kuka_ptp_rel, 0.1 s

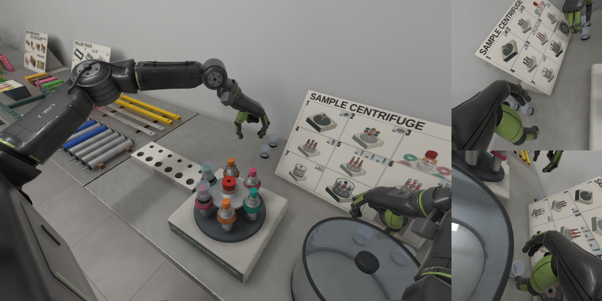R joints 91 40 -87 34 123 -83 -76, 612 -356 71, 0 0 -100, 37 93 0, 47, tips 15 16 124, 24 78 125, 6 78 125, -10 40 66, -21 40 59. L joints 111 16 -109 62 111 -51 4, 634 25 158, 0 0 -100, -77 64 0, 48, tips 15 -15 124, 24 -79 125, 6 -79 125, -10 -40 66, -22 -40 59. Torso joints 329. Base. Camera 164 -307 550, 57 54 -62, 67 -74 -3

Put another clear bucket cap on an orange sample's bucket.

R: GRIP(47.8)
L: GRIP(48.1)
